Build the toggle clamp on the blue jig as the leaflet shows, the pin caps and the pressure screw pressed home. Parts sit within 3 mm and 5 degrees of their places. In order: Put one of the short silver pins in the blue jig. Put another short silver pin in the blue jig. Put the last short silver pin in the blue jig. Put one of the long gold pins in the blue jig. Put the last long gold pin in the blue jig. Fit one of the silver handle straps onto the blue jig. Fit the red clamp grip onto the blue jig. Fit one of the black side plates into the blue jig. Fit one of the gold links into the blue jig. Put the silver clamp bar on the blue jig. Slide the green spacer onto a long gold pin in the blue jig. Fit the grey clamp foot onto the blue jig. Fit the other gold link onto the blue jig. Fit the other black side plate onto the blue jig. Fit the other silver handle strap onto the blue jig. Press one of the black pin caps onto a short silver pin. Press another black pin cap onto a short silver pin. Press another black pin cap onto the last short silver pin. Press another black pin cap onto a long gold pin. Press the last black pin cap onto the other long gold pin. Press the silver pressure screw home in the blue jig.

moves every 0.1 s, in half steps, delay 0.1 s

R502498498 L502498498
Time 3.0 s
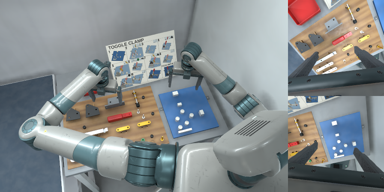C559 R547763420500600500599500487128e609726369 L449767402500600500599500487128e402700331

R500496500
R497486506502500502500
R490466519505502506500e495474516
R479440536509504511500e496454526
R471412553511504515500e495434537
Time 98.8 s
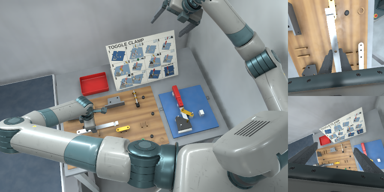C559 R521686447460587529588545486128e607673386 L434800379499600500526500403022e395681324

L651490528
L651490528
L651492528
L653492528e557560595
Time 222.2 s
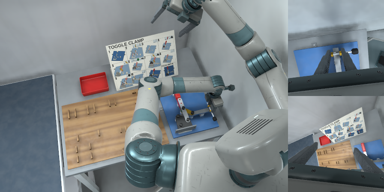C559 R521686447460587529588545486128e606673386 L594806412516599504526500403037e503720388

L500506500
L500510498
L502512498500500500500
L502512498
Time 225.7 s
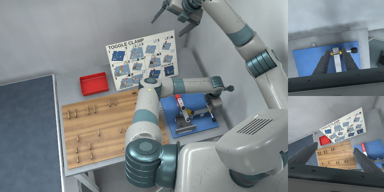C559 R521686447460587529588545486128e606673386 L593807412515599504525500403043e503721388

L416396461497502512540e428444527
L395400453495502514540e418440524
L387404448493500517540
L387414448493500517540
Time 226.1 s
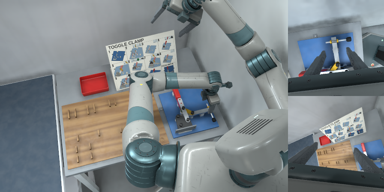C559 R521686447460587529588545486128e606673386 L582791407511599504525501403083e492713392

L397424451493500517530
L420442461495500514500
L443458471
L468476481
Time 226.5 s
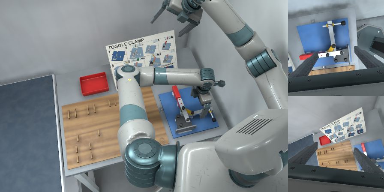C559 R521686447460587529588545486128e606672386 L566779400503600501525501403128e480706393

L485486489498500504500
hold
hold
hold
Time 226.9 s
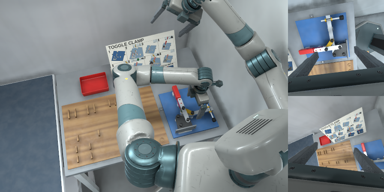C559 R521686447460587529588545486128e606672386 L562776399500600500525500403128e477704394

hold
hold
hold
hold
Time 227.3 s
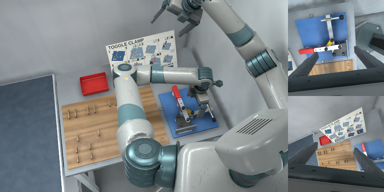C559 R521686447460587529588545486128e606672386 L561776398500600500525500403128e477704394

hold
hold
hold
hold
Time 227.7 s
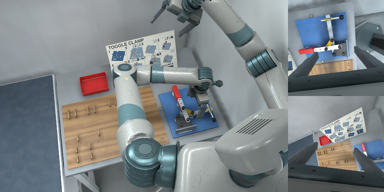C559 R521686447460587529588545486128e606672386 L561776398500600500525500403128e477704394

done
